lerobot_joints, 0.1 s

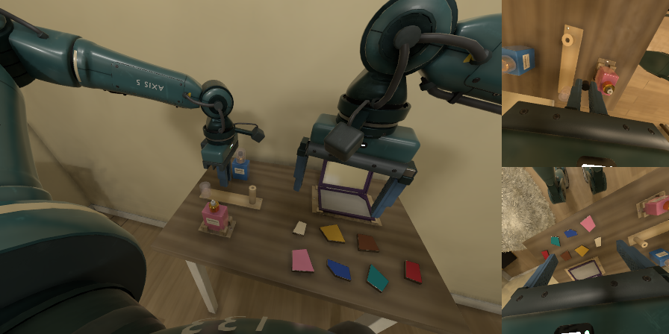R joints 108 13 -78 101 -70 102 -88, 352 14 1016, 0 0 -100, 0 100 0, 110. L joints -36 129 35 118 -65 70 -30, 393 268 914, 1 0 -100, -97 -23 -1, 14. Torso joints 285. Base. Camera 106 40 1227, 71 37 -60, 47 -88 0
{"right_j1.pos": 107.5, "right_j2.pos": 12.8, "right_j3.pos": -78.3, "right_j4.pos": 100.5, "right_j5.pos": -69.9, "right_j6.pos": 101.5, "right_j7.pos": -88.4, "right_grip.pos": 100, "left_j1.pos": -35.9, "left_j2.pos": 128.8, "left_j3.pos": 35.4, "left_j4.pos": 117.8, "left_j5.pos": -65.5, "left_j6.pos": 69.9, "left_j7.pos": -29.8, "left_grip.pos": 13, "t1.pos": 285.4, "forward.pos": 0.0, "left.pos": 0.0, "turn_left.pos": 0.0}

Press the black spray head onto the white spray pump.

{"right_j1.pos": 107.6, "right_j2.pos": 12.8, "right_j3.pos": -78.3, "right_j4.pos": 100.5, "right_j5.pos": -69.9, "right_j6.pos": 101.5, "right_j7.pos": -88.4, "right_grip.pos": 100, "left_j1.pos": -32.2, "left_j2.pos": 126.5, "left_j3.pos": 34.3, "left_j4.pos": 122.3, "left_j5.pos": -65.6, "left_j6.pos": 71.4, "left_j7.pos": -27.8, "left_grip.pos": 9, "t1.pos": 285.4, "forward.pos": -0.2, "left.pos": -0.1, "turn_left.pos": 0.0}
